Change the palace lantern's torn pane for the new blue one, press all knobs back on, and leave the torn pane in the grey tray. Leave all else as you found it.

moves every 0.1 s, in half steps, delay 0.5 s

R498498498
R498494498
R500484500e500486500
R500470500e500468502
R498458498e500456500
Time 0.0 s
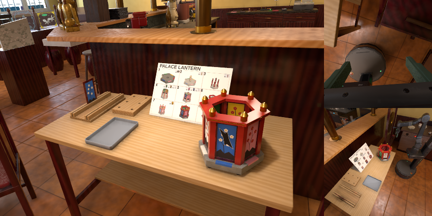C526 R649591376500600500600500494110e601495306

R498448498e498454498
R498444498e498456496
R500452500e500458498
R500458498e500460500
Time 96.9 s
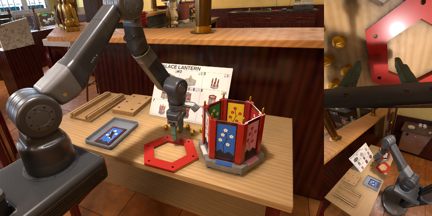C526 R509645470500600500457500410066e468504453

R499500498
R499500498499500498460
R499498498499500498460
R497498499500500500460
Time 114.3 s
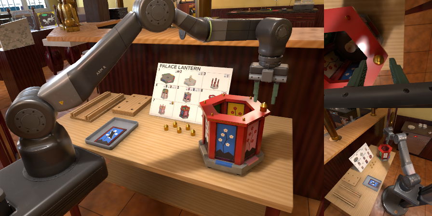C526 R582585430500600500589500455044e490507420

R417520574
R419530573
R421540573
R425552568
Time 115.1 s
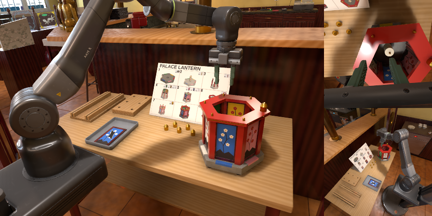C526 R550583460500600500589500455044e468490432

R460600533
R468602525
R476604520
R482606514
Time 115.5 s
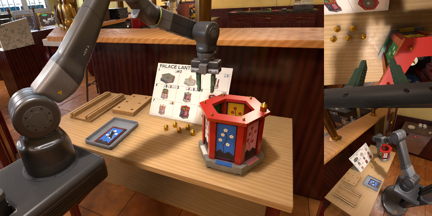C526 R536598473500600500589500455044e465491440

R489602509
R493582503
R497556499
R499528498
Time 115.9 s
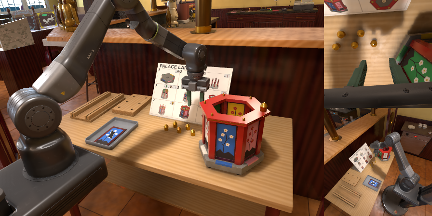C526 R530617480500600500589500455044e467498447

hold
hold
R497498499
hold
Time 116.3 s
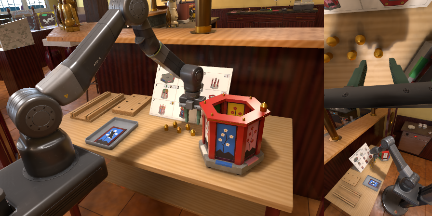C526 R527638482500600499589500455044e472510454

hold
hold
R500500500
hold
hold
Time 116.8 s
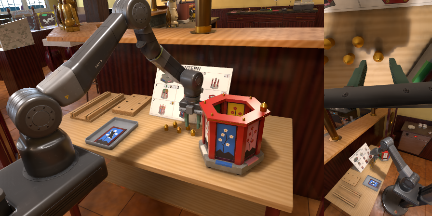C526 R527642482500600500589500455044e474512455

R497498499
hold
R498508501
R500528500
R500542500
R500544500
R500532500
hold
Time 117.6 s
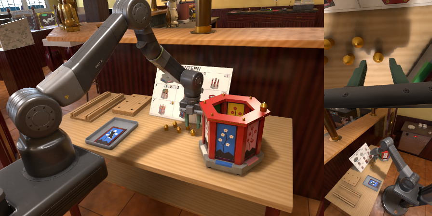C526 R527643482500600500589500455044e474513456

R497500499
R497498499501500497460
R497498499501500497460
R498498501500500500460
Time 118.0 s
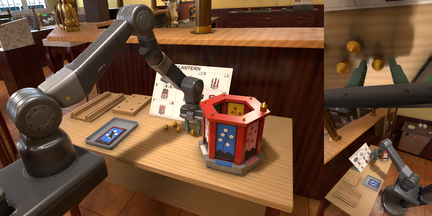C526 R528651482500600500589500455044e476518458

hold
R497500499500500500472
hold
hold
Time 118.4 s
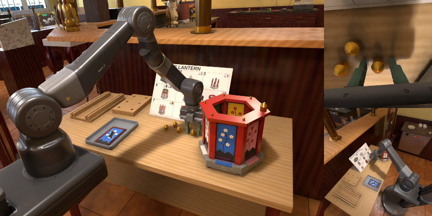C526 R528652482501600500589499455044e476519458

hold
hold
hold
R499474498
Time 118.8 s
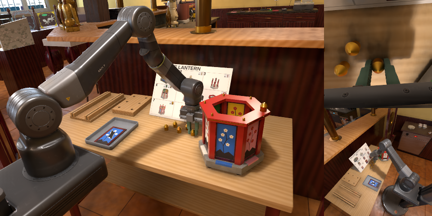C526 R528652482500600500589500455023e477519458

R499446498
R499416498
R498398495
R502386490
R505386482
R510390474
R516394467
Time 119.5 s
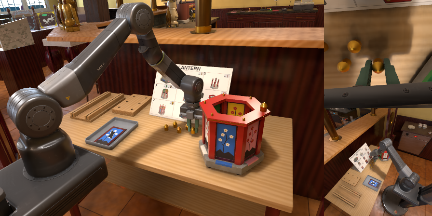C526 R528645482500600500589500455023e474512455

R521400458
R523406448
R529414437
R534420428
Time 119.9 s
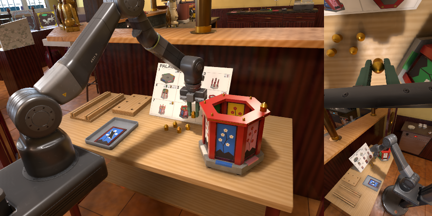C526 R529621479501600500589500455023e467498447

R538430419
R540440412
R544450408
R545458405
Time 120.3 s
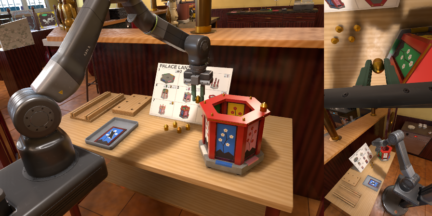C526 R533602471500600500589500455023e464490439

R546466403
R545476401
R545486401
R544498403
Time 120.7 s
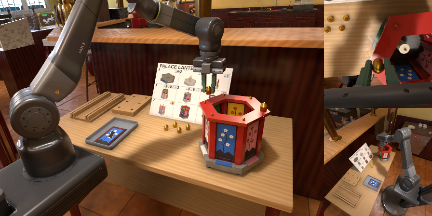C526 R541587454500600500589500455023e464484428

R538526417
R529552437
R515560465
R503550488
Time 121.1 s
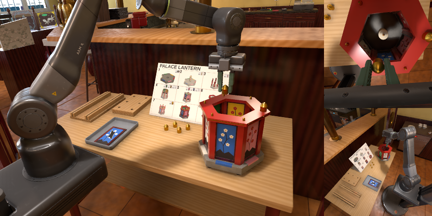C526 R553580431500600500589500455023e470485416

R497528499
hold
hold
R496502502
